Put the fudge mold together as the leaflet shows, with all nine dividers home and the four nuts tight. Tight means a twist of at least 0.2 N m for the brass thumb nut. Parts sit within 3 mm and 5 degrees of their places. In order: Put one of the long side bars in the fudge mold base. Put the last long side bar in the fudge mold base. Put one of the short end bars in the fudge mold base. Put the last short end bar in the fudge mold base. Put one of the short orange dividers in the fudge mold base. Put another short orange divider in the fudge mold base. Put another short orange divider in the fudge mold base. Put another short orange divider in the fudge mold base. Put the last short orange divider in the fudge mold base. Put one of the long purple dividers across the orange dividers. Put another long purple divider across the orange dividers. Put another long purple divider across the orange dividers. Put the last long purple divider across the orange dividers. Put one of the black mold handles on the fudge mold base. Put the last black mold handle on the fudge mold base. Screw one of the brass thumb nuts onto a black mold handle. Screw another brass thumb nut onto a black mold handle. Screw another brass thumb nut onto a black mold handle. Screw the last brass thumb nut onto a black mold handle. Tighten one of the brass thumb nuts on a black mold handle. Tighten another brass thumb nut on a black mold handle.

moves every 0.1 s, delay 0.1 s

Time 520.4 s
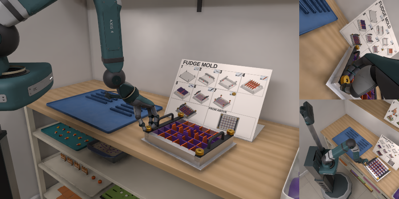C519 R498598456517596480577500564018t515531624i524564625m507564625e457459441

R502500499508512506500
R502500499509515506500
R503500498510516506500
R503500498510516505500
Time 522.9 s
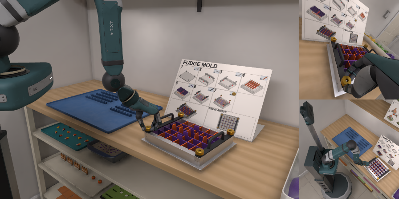C519 R498598456500598522600500502016t507533623i521564626m504563624e459460438

Rt522538481i499477490
hold
R500500500500500500500
R500500501
hold
Rt523538480i498476489
hold
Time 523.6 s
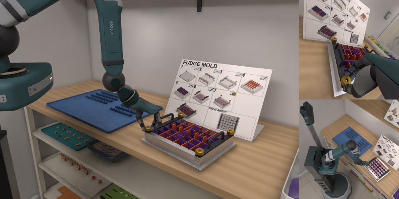C519 R498598456500598521600500503016t507533623i521564626m504563624e459460438

Rt514522492i499486495m501490496
Rt501502500i501498500m500499500
Rt500498500i501502500m500502500
Rt501496500i499504500m500504500
R500501500501501500500t504490500i499509500m500508500
Rt508490500i501508499m501510500
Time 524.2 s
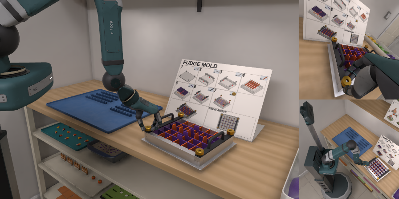C519 R498598457500598522600500502023t506529623i522567626m503567625e459460438

Rt508493501i502503500m502507501
R499500499t505498501m502500501
Rt502501501m502497500
hold
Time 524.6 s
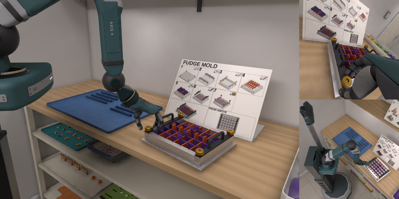C519 R498599456500598522600500501037t514521624i523572626m505573626e459461438

R500497500t501501500
R499492500
R499485500
R499479500
